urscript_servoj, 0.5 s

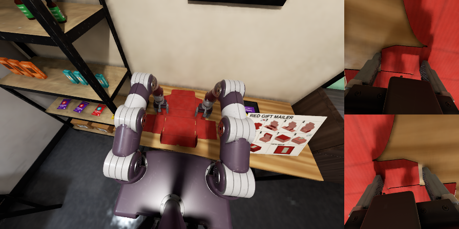R joints -1 60 11 80 6 28 -3, 522 -166 15, 0 5 -100, -1 -100 -5, 85. L joints -2 61 9 80 6 29 -3, 525 157 15, 0 -5 -100, 0 -100 5, 84. Torso joints 739. Base. Camera 12 8 801, 53 7 -85, 12 -99 0
servoj([-0.0241, 1.0500, 0.1949, 1.3957, 0.1077, 0.4969, -0.0607]) # right
rq_move(25) # right
servoj([-0.0436, 1.0721, 0.1656, 1.3916, 0.1069, 0.5111, -0.0506]) # left
rq_move(26) # left
set_torso([0.739])
set_base([0.000, 0.000, 0.0000])

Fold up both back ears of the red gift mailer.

servoj([-0.0393, 1.0347, 0.1960, 1.4068, 0.1152, 0.5005, -0.0527]) # right
rq_move(26) # right
servoj([-0.0548, 1.0566, 0.1669, 1.4020, 0.1145, 0.5141, -0.0477]) # left
rq_move(28) # left
